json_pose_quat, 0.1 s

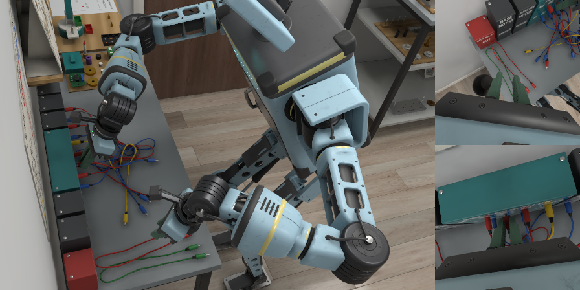R 609 5 87, 49 0 -87, 0 -100 0, 11. L 480 323 177, 36 -32 -87, -66 -75 0, 23. Base. Camera 668 899 1110, -32 -62 -72, -94 33 13
{"right": {"position": [0.609, 0.005, 0.087], "rotation": [0.001, -0.968, 0.000, -0.251], "gripper": 0.011}, "left": {"position": [0.480, 0.323, 0.177], "rotation": [0.089, 0.906, -0.342, 0.234], "gripper": 0.023}, "base": [0.000, 0.000, 0.000]}

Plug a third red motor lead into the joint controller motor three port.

{"right": {"position": [0.619, 0.005, 0.088], "rotation": [0.002, -0.967, 0.000, -0.256], "gripper": 0.000}, "left": {"position": [0.481, 0.323, 0.176]}}
